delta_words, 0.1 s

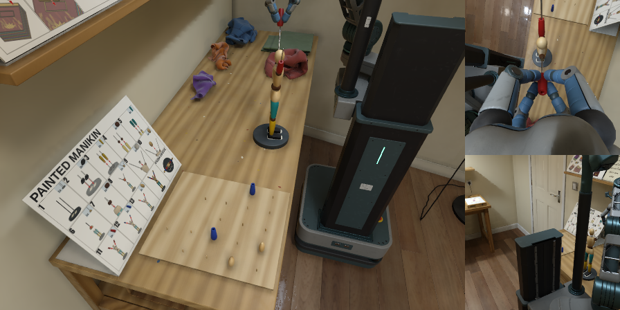R 155 335 1010, -3 92 -40, -66 28 70, 16, tips 0 -17 157, 17 0 158, 0 18 157, -18 0 157. Base. Camera 758, 0 68 73, 100 0 0

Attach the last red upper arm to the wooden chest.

R right 1 down 3 near 1 tipnear 1 close 15t500503499i495500498m499496498r505501498 B500500500
